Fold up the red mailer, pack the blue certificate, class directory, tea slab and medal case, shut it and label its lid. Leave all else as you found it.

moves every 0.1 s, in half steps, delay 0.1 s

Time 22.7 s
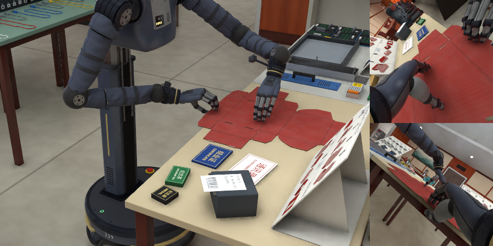C528 R531707675570571496571430496023t515528624i521566625m504566625r488567622l472569609e407681643 L577703661500600500548500588096t515512623i521394624m504394625r487393622l472396602e564658755

R532500499 L499528502
R522500498 L499528502m499498501
hold
Lm499497501
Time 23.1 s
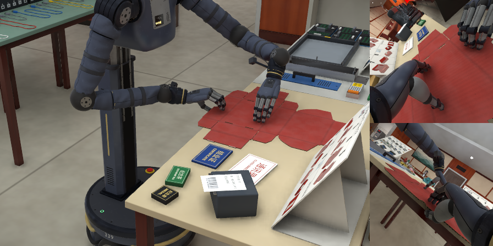C528 R537707675571571496571429496024t515527624i521566625m504566625r488567622l472569609e413683644 L577704661499600497548503588096t515513623i521394624m505395624r487393622l472396602e563658755

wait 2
Lm498496501
R503502495
R504502493 Lt501498501m498495502
hold
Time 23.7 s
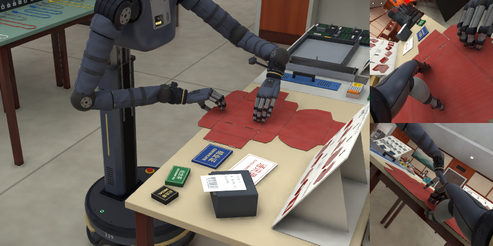C528 R537707675571571496571429496024t515527624i521566625m504566625r488567622l472569609e413683644 L577704661500600497548503588096t515513623i521394624m504396624r487393622l472396602e563659755

Lm498494501
Lm498494501
Rt499500500 Lm498493501
R502490496502502501500
R501472498501504503500
